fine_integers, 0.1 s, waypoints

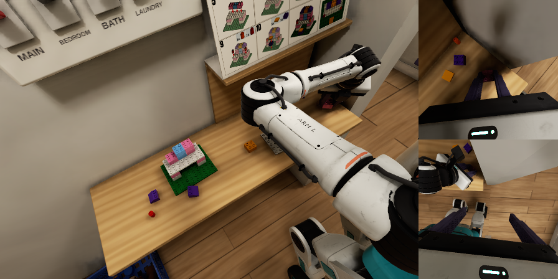R 299 -198 281, 0 0 -100, 0 -100 0, 128. L 450 -85 33, 31 -22 -93, -59 -81 0, 31. Base. Camera 81 463 652, 56 -13 -82, -39 -91 -13
29886,-19753,28144,31388,-33,30,12800,45007,-8467,3263,28276,-9210,5546,3084,0,0,0

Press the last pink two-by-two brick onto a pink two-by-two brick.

29903,-19727,28153,31430,-30,6,12800,41983,994,5779,27395,-11733,6033,0,-22,2,4
